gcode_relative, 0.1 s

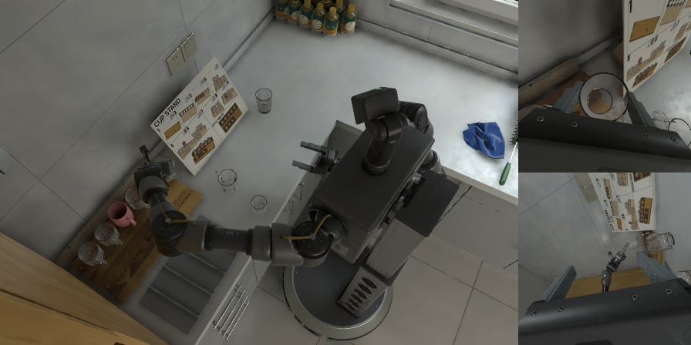R 342 -84 195, 90 39 20, 12 21 -97, 110. L 743 264 178, 48 -45 -75, -68 -74 0, 77. Base. Camera -80 587 1468, 34 -35 -87, -78 -63 -5

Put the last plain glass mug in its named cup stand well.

T2 G91 G1 X14.4 Y13.6 Z-4.0 A0.0 B0.0 C0.0 S66.9
